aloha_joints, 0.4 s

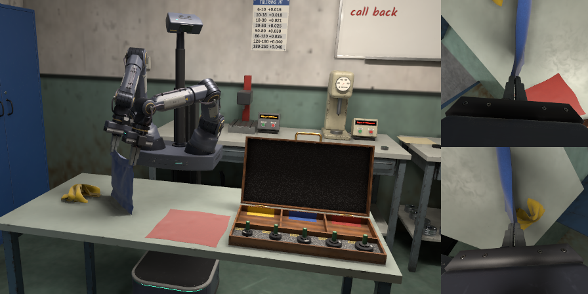R joints -52 34 -43 104 -14 48 -23, 469 -151 218, 18 -19 -97, 69 -68 26, 2. L joints -5 56 31 61 -43 66 -97, 628 13 218, 19 -18 -97, -69 68 -26, 2. Torso joints 597. Base. Camera 1917 612 636, -95 -18 -24, -20 98 3
[-0.084, 0.982, 0.547, 1.064, -0.745, 1.153, -1.692, 0.02, -0.911, 0.587, -0.753, 1.813, -0.239, 0.837, -0.405, 0.02, 0.597, 0.000, 0.000, 0.000]

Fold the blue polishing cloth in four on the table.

[0.007, 0.906, 0.536, 1.282, -0.755, 1.023, -1.660, 0.00, -0.987, 0.630, -0.746, 1.923, -0.240, 0.733, -0.296, 0.00, 0.597, 0.000, 0.000, 0.000]
